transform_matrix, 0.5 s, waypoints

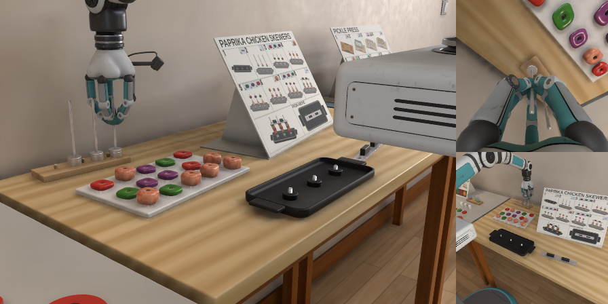R 784 27 99, 0 0 -100, 14 99 0, 2, tips 0 -8 145, 7 -2 145, 5 7 145, -6 8 145, -9 -3 145. Base. Camera -70 669 334, 61 -74 -29, -77 -64 0
matrix: -0.990 0.144 -0.001 0.784 0.144 0.990 0.000 0.027 0.001 0.000 -1.000 0.099; gripper: 0.002; thumb: 0.000 -0.008 0.145; index: 0.007 -0.002 0.145; middle: 0.005 0.007 0.145; ring: -0.006 0.008 0.145; little: -0.009 -0.003 0.145
base: 0.000 0.000 0.000

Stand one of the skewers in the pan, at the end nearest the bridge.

matrix: -0.990 0.144 -0.001 0.784 0.144 0.990 0.000 0.027 0.001 0.000 -1.000 0.107; gripper: 0.000; thumb: 0.000 0.000 0.140; index: -0.006 0.002 0.135; middle: -0.002 -0.003 0.136; ring: 0.002 -0.002 0.136; little: 0.004 0.001 0.135
